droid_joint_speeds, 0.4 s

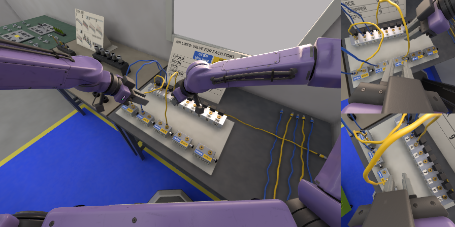R joints 138 27 47 113 -58 -46 46, 512 -45 1062, 37 27 -89, 60 -80 0, 24. L joints 169 11 11 122 48 -39 -76, 473 95 1118, 27 -56 -78, -89 -45 1, 24. Torso joints 779. Base. Camera 124 -4 1487, 60 -2 -80, -3 -100 0

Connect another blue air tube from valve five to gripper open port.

[0.32, -0.03, 0.33, 0.15, 0.92, -0.77, 0.00, 0.74, -0.05, 0.51, 0.34, -0.67, -1.07, -0.79, 1.30, 0.74, 0.001, 0.000, 0.000, 0.000]
